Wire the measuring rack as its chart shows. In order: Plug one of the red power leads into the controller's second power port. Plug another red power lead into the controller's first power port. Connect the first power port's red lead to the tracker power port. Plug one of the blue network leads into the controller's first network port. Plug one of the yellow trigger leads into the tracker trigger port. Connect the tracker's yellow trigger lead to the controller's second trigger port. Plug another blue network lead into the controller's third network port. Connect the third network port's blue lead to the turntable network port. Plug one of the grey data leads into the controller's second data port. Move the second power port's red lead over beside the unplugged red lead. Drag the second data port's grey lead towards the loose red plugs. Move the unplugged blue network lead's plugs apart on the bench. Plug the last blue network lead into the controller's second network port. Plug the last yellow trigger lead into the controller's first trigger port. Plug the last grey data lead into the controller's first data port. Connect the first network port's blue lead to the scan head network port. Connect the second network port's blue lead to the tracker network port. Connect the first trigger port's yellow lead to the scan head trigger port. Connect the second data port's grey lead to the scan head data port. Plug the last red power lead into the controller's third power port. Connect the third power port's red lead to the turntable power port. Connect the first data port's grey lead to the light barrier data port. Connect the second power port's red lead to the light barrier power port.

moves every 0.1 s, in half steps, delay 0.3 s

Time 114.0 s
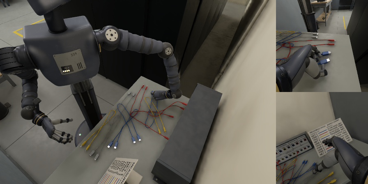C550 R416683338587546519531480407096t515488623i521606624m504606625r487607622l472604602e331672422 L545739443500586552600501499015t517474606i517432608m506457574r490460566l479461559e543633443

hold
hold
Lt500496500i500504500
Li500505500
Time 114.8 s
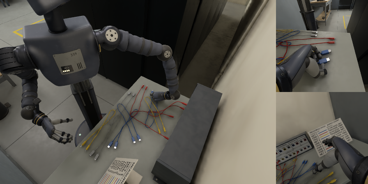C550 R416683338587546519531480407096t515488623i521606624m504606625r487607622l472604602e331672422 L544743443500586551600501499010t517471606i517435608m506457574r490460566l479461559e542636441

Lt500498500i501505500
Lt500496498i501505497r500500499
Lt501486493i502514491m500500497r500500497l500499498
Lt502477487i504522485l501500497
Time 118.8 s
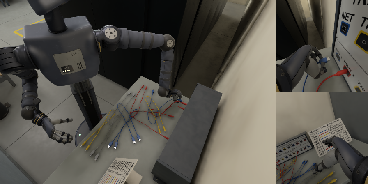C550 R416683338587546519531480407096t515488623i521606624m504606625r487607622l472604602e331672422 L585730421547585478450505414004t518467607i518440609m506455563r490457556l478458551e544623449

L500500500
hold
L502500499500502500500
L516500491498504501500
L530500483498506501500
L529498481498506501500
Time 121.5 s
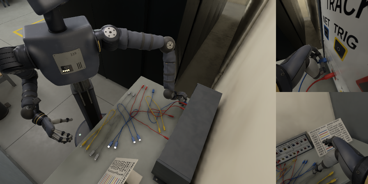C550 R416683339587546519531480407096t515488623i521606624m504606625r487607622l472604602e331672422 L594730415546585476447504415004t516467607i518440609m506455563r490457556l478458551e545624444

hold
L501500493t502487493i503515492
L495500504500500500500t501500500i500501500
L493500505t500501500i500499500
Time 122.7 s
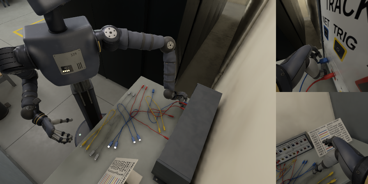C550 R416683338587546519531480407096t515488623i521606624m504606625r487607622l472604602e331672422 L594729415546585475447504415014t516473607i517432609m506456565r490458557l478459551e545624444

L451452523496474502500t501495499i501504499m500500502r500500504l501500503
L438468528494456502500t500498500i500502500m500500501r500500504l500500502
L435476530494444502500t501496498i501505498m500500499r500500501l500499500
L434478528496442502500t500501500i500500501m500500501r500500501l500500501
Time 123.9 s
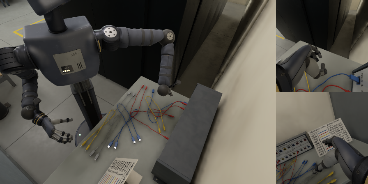C550 R416683338587546519531480407096t515488623i521606624m504606625r487607622l472604602e331672422 L565714429551585509522497403010t518471606i518435608m506457574r490460567l478461559e544618453

L440510456503442501500
L441512447503442501500
L440514441503442501500
L441516438503442503500
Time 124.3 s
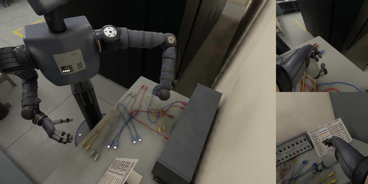C550 R416683338587546519531480407096t515488623i521606624m504606625r487607622l472604602e331672422 L549713426542585532565496424011t518472606i518434608m506457574r490460567l479461559e545620445

L442516440503442503500
L443516442503442503500
L443516442502442504500
L443516442502442504500
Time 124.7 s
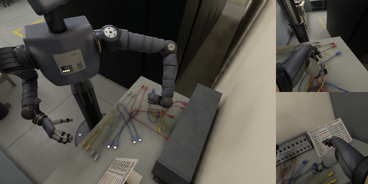C550 R416683338587546519531480407096t515488623i521606624m504606625r487607622l472604602e331672422 L537716416527584547589498454011t518472606i518434608m506457574r490460567l479461559e546626435

L443516442502444504500
L443516444500444504500e497512493
L443516444500442504500
L443516444500442504500
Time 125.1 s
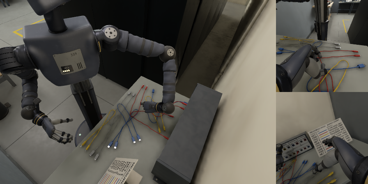C550 R416683338587546519531480407096t515488623i521606624m504606625r487607622l472604602e331672422 L524719403502583556600501496011t518472606i518434608m506457574r490460567l479461559e544631430

L442516446500442504500
L443516448500442504500
L443516448497442503500
L441516449497442503500
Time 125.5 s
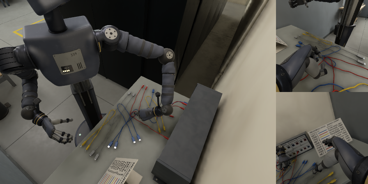C550 R416683338587546519531480407096t515488623i521606624m504606625r487607622l472604602e331672422 L508723389472581551591504542011t518472606i518434608m506457574r490460567l479461559e544634430

L441516449497442503500
L444516450497442503500
L453514457496442502500
L465514463496440502500
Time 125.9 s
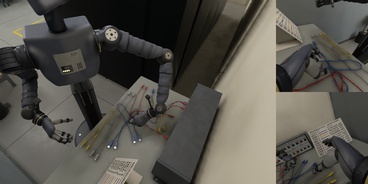C550 R416683338587546519531480407096t515488623i521606624m504606625r487607622l472604602e331672422 L495726377451580535565506576011t518472606i518434608m506457574r490460567l479461559e542637434

L481512471497440499500
L494510481497442499500
L511508489498442496500
L523508499500442496500
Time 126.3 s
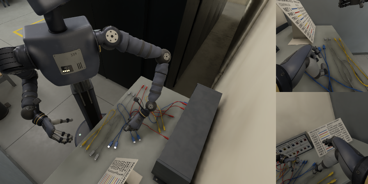C550 R416683338587546519531480407096t515488623i521606624m504606625r487607622l472604602e331672422 L484729366439579510526509596011t518472606i518434608m506456574r490460567l479461559e540641439

L540506507502442495500
L553504512503442497500
L563504515503442497500
L566504518505442496500e450522562
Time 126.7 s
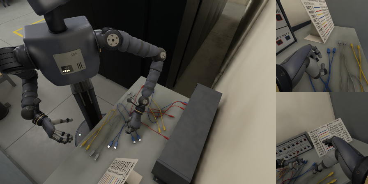C550 R416683338587546519531480407096t515488623i521606624m504606625r487607622l472604602e331672422 L486731362442579483484509598011t518472606i518434608m506457574r490460567l479461559e535647452

L566504518505442496500
L567502515505444496500
L566502518506442498500
L565500516504442498500
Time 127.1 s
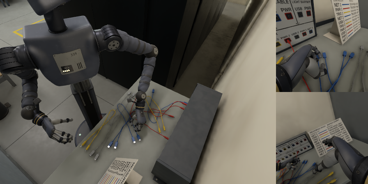C550 R416683338587546519531480407096t515488623i521606624m504606625r487607622l472604602e331672422 L499732364455581463444506583011t518472606i518434608m506457574r490460567l479461559e524653468

L565502514504442500500e465526509
L560502514506446499500
L538502508504466498500
hold
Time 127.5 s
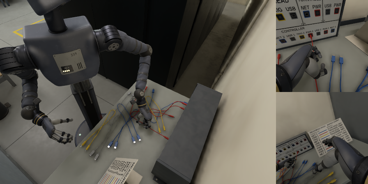C550 R416683338587546519531480407096t515488623i521606624m504606625r487607622l472604602e331672422 L514732367474583451415504552011t518472606i518434608m506457574r490460567l479461559e515658475

L504500498
L502498499
L504498500502496499500
L527500506503476501500
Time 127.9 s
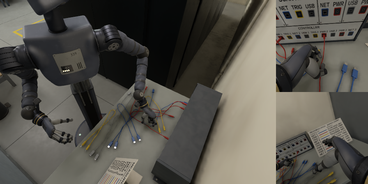C550 R416683338587546519531480407096t515488623i521606624m504606625r487607622l472604602e331671422 L523733369487584448404502528011t518472606i518434608m506457574r490460567l479461559e511661475

L551502509503456501500
L561502511505446502500e474538479
L561502511505446502500e479538470
L550502509503456501500e481532471
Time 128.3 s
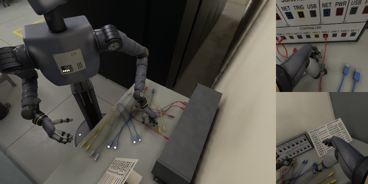C550 R416683338587546519531480407096t515488623i521606624m504606625r487607622l472604602e331671422 L526733369490585448402502521011t518472606i518434608m506457574r490460567l479461559e510663474

L535502507503468501500
L521500504503480501500
L509500501500490500500
L503500501
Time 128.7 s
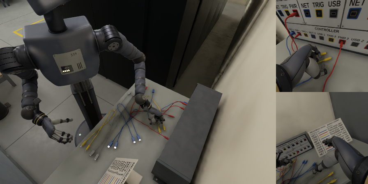C550 R416683338587546519531480407096t515488623i521606624m504606625r487607622l472604602e331672422 L539733372508586450401500484011t518472606i518434608m506457574r490460567l479461559e505670469

L500500500500500500500
L500500500
hold
hold
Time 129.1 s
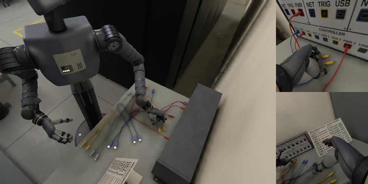C550 R416683338587546519531480407096t515488623i521606624m504606625r487607622l472604602e331672422 L542733372513586451403500475011t518472606i518434608m506457574r490460567l479461559e503672467

L501506493507502497500
L504514483517502493500
L505520476523504492500
R499500498 L504524474525506492500
L505524476520504491500
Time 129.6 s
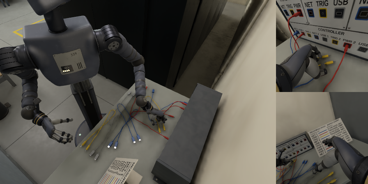C550 R416683338587546519531480407096t515488623i521606624m504606625r487607622l472604602e331672422 L542734372513587453403501475011t518472606i518434608m506457574r490460567l479461559e503673466

L503524481515502494500
L502522488507502497500
L501518493
L501512497
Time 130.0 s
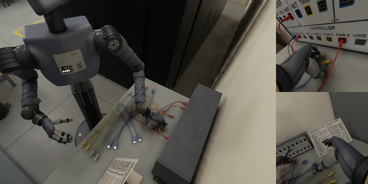C550 R416683338587546519531480407096t515488623i521606624m504606625r487607622l472604602e331672422 L544740367518593468403512480011t518472606i518434608m506457574r490460567l479461559e503677456

hold
hold
Lt500496500i500504500
Lt500495500i500505500
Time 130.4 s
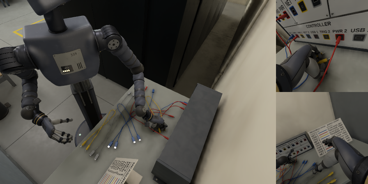C550 R416683338587546519531480407096t515488623i521606624m504606625r487607622l472604602e331672422 L544743365518594470403513481011t518472606i518434608m506457574r490460567l479461559e502679452

Li500505500
Li501505500
Li501505500
Lt500499500i501505500
Lt500497500i500505500
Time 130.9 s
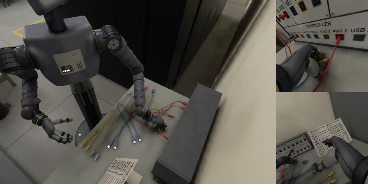C550 R416683338587546519531480407096t515488623i521606624m504606625r487607622l472604602e331672422 L544743365518594470403513480005t518468606i518439608m506457574r490460567l479461559e502679452

Lt500497500i500505500
Lt500496498i500505497r500500499
Lt502487492i503513490m500500497r500500497l500500498
Lt503478485i505520483
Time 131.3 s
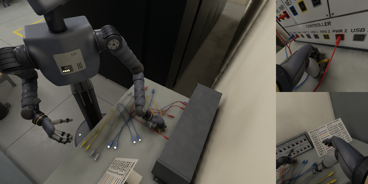C550 R416683338587546519531480407096t515488623i521606624m504606625r487607622l472604602e331672422 L544743365518594470403513480001t518466607i519444609m506457574r490460567l479461559e502679452

Lt503475483i505521483m500500497r500500497l500500497
Lt504473481i505522484m500500497r500500497
Lt503477483i503516491m500500497r500500497l501500498
Lt503480487i504517489m500500497r500500497l501499498
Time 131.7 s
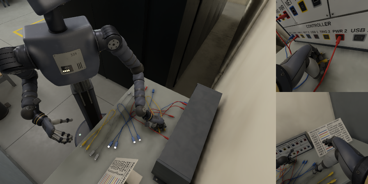C550 R416683338587546519531480407096t515488623i521606624m504606625r487607622l472604602e331672422 L544743365518594470403513480001t517467607i519445607m506456572r490460564l479461558e502679452

Lt503480487i504518488m500500497r500500497l501499498
Lt503478485i504519486m500500497l500500498
Lt504477484m500500497r500499497l500500498
Lt504478485i504518486m500500497l500500498
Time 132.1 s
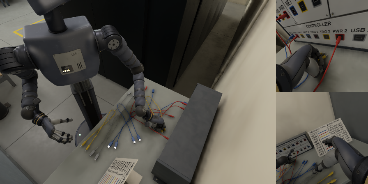C550 R416683338587546519531480407096t515488623i521606624m504606625r487607622l472604602e331672422 L544743366518594470403513480000t518460604i520451605m507456569r490460561l479460555e502679452

Lt504481487i504515488m500500497r500499498l500499498
Lt503486491i503511492m500500497r499499497l500499498
Lt502490493i502507494m500499497l500499498
Lt502493495i501504496m500499497r500499498l500499498
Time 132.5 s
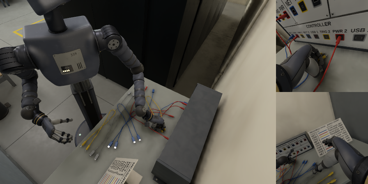C550 R416683338587546519531480407096t515488623i521606624m504606625r487607622l472604602e331672422 L544743365519594470403513480000t517459605i520451606m507456565r490459558l479460553e502679452

Lt502495496i502502497m500500499l500500499
Lt501504500i500493501m500502503r500502502l501502502
Lt500513501i499484503m500501508r500502506l501502505
Lt500516502i497481503m499500512r500501509l501502508
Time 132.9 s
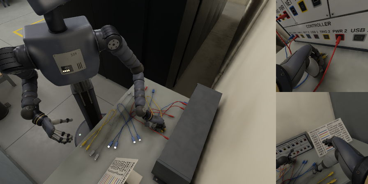C550 R416683338587546519531480407096t515488623i521606624m504606625r487607622l472604602e331672422 L544743365518594470403513480000t517459605i520451606m507456561r490458555l478459550e502679452

Li498487501r500500507l500501507
Lt500504500i498495500m500499506
Lr500500502
Li499502501m500500501r500500502l500500501
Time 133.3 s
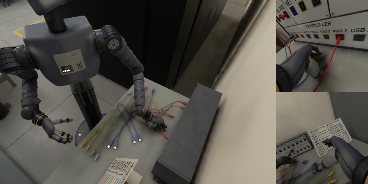C550 R416683338587546519531480407096t515488623i521606624m504606625r487607622l472604602e331672422 L544743365518594470403513480008t517470606i520436608m507457568r490460561l479461555e502679452

Lt500499500i499503500
Li499503500
Lt500499500
Lt500499500i499500500
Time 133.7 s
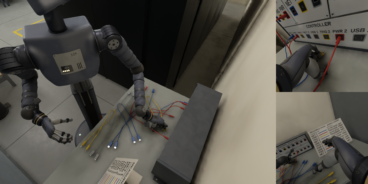C550 R416683338587546519531480407096t515488623i521606624m504606625r487607622l472604602e331672422 L544743365519594470403513480015t517474606i518432608m506456574r490460565l479461559e502679452

L499488507t500499500i500499500
L495464519498500501500
L493454529491498504500
L493464529478494509500
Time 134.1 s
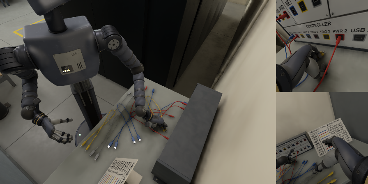C550 R416683338587546519531480407096t515488623i521606624m504606625r487607622l472604602e331672422 L544743365518594470403513480013t517473606i517434608m506456574r490460566l478461559e502679452

L494480522473494509500
L495490515475496508500
L497494508483498507500
L500496504491498504500
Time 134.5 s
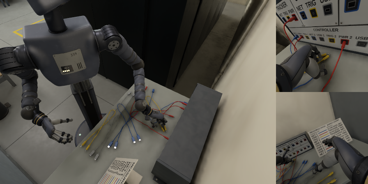C550 R416683338587546519531480407096t515488623i521606624m504606625r487607622l472604602e331672422 L543735370516592463403508478012t517472606i517433608m506456574r490460566l478461559e503675461

L501498502
Lt500499500
hold
hold
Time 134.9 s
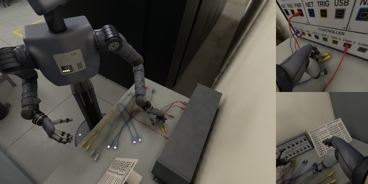C550 R416683338587546519531480407096t515488623i521606624m504606625r487607622l472604602e331672422 L542733372513587452403500475012t517472606i517433608m506456574r490460566l478461559e502673467

hold
hold
L507506495505494496500e499510483
L513514490509486492500e492524462
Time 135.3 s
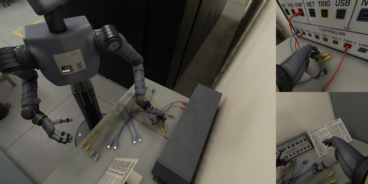C550 R416683338587546519531480407096t515488623i521606624m504606625r487607622l472604602e331672422 L542733372513586451403500475012t517472606i517433608m506456574r490460566l478461559e502673467

L518518486515478489500e483534444
L517522484517476488500e481536434
L518522481517476488500
L517520484518480490500
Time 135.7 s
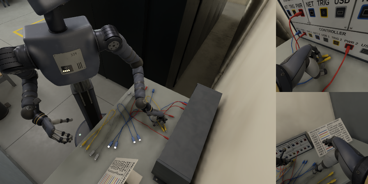C550 R416683338587546519531480407096t515488623i521606624m504606625r487607622l472604602e331672422 L544735371519588457405505468012t517472606i517433608m506456574r490460566l478461559e501675463

L514520487512486493500
L509524490505492496500
L501522491502496499500
L497514493
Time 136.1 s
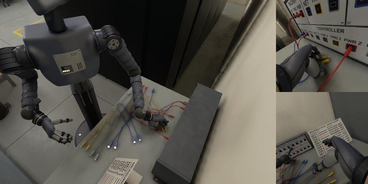C550 R416683338587546519531480407096t515488623i521606624m504606625r487607622l472604602e331672422 L548740369531590470412516455012t517472606i517433608m506456574r490460566l478461559e497682449

L496510495
hold
Lt500501501i500500501
Lt500498501i500503501
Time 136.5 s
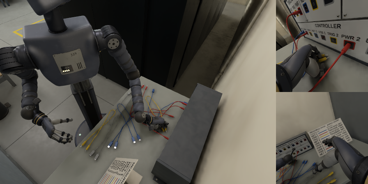C550 R416683338587546519531480407096t515488623i521606624m504606625r487607622l472604602e331672422 L549744366534590474414519453011t517471606i518434607m506456574r490460566l478461559e496684443

Lt500497501i500504501
Lt500496500i500504500
Li500504500
Li501504500
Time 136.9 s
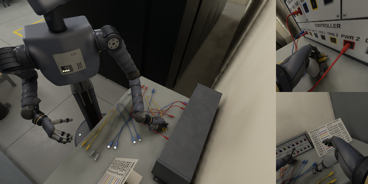C550 R416683338587546519531480407096t515488623i521606624m504606625r487607622l472604602e331672422 L549744366534590474414519453009t517470607i518435608m506456574r490460566l478461559e495684443

Lt500498500i501504500
Lt500498500i501504500
Lt500497500i500504500
Li500504500
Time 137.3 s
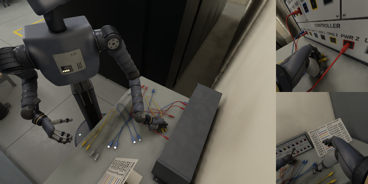C550 R416683338587546519531480407096t515488623i521606624m504606625r487607622l472604602e331672422 L549744366534590474414519453004t518467607i518439608m506456574r490460566l478461559e495684443

Lt500497500i500504500
Lt500498498i500504498
Lt501488492i502512491m500500498r500500498l500499498
L500506500t503480486i505520485m500500497r500500497l501500497
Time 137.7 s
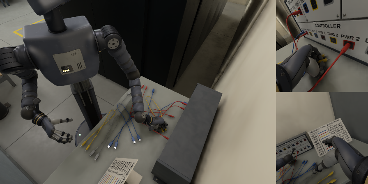C550 R416683338587546519531480407096t515488623i521606624m504606625r487607622l472604602e331672422 L549744366534590474414519453000t518465607i519442608m506456574r490460566l478461559e495684443

Lt503477484i504522484m500500497l501499497
Lt503477484m500500497r500500497l501499497
Lt503476483i504522484m500500497r500500497
Lm500500497l500500498
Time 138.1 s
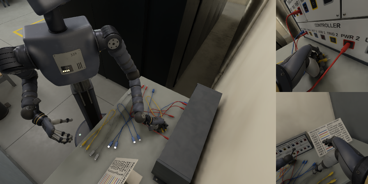C550 R416683338587546519531480407096t515488623i521606624m504606625r487607622l472604602e331672422 L549744366534590474414519453000t518464606i521443608m506456572r490460564l479461558e495684443

Lm500500497r500500497l500500498
hold
L501500502m500500497r500499497l500499498
L501476502
L501444502496496502500t503478483i504521484m500500497l500499498
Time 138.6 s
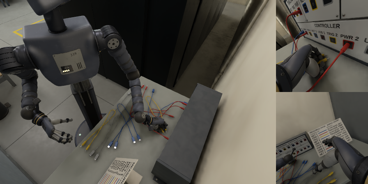C550 R416683338587546519531480407096t515488623i521606624m504606625r487607622l472604602e331672422 L549744366534590474414519453000t518464607i519443608m506456568r491460560l479460554e495684443

L502414504491488504500t503481487i504517488m500500497r499499498l500499498e511492515
L504396509486482504500t502486490i503514491e512492512
L510394524486478504500t502485490m500499498e510492519
L516400543487476505500t502483488i504516489r500498499e512490528
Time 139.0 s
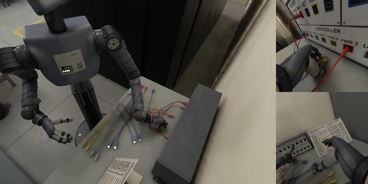C550 R416683338587546519531480407096t515488623i521606624m504606625r487607622l472604602e331672422 L549738366534590474414518451000t518464607i519443608m506456564r491459557l479459552e496684445

L526414565489480505500t502480486i504518487m500499500
L533430584491482504500t503478484i505520485
L536448595493484505500t503476482i505522483
L539462601497488503500
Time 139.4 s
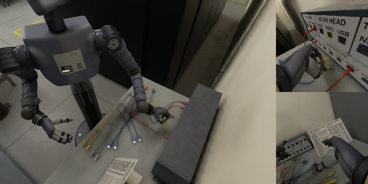C550 R416683338587546519531480407096t515488623i521606624m504606625r487607622l472604602e331672422 L551716371535589470423509437000t518464607i518443608m506455562r490458556l478458550e498682449

L543470601499488503500t503478484i505521485e501464574
L550474596497486503500t502482487i504517488e499464564
L561486587497484503500t501486491i503514492m500499499r499499499l500499499e497472545
L571498574497484503500t500489493i502511494e502482525
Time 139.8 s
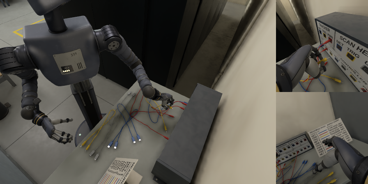C550 R416683338587546519531480407096t515488623i521606624m504606625r487607622l472604602e331672422 L558704391536588469430503429000t518464607i519443608m506455562r490457555l478458550e499676463

L567504539498488501500t501487492i503512493l500500501e513492501
L551506507500492500500t501485490i503514491m500500501r500500501l500501501e522498484
L530504494t502483488i504516488
L516502496t502483489i504516489
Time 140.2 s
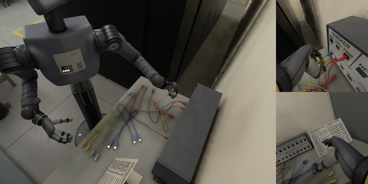C550 R416683338587546519531480407096t515488623i521606624m504606625r487607622l472604602e331672422 L571701410536588471438499422001t518464607i518443608m506454561r490456555l478457550e499670474

Lt501488492i503512492r500500499
Lt500489493i502511493
hold
Lr500500501
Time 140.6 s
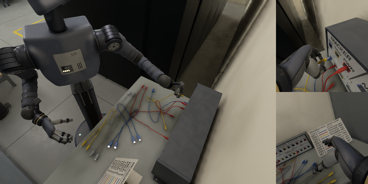C550 R416683338587546519531480407096t515488623i521606624m504606625r487607622l472604602e331671422 L579702411537589472441499419001t518464607i518443608m506454562r490456556l477458551e502670471

hold
L501502497
L516506491
L528508484499502498500
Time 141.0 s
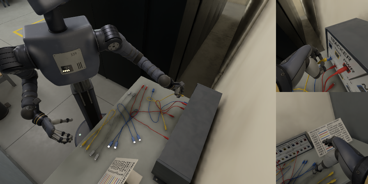C550 R416683338587546519531480407096t515488623i521606624m504606625r487607622l472604602e331671422 L579702411537588472441499419001t518465607i518443608m506454562r490457555l477458551e502670471

L530506483
L524502485
L515498489
L508498494
